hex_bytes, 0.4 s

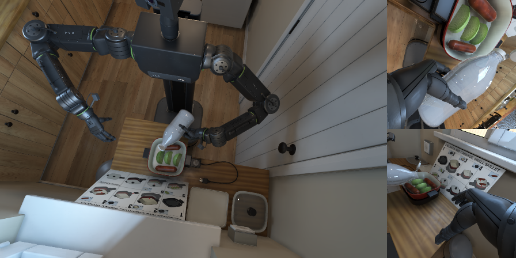R -326 813 249, 40 91 11, 27 0 -96, 81, tips 13 -10 103, 18 89 104, 3 89 105, -10 90 102, -24 88 86. L -11 859 267, -88 1 47, 5 -99 11, 73, tips 13 2 106, 17 -84 106, 3 -83 105, -11 -83 102, -24 -79 90. Base. Camera 1007, 6 95 30, 100 -6 0

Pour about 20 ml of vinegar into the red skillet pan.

80080080080080080000080080080080080080080080080080080080080080080080780A8078077FF7D7466800800800800800800800800800800800800800800800800800800
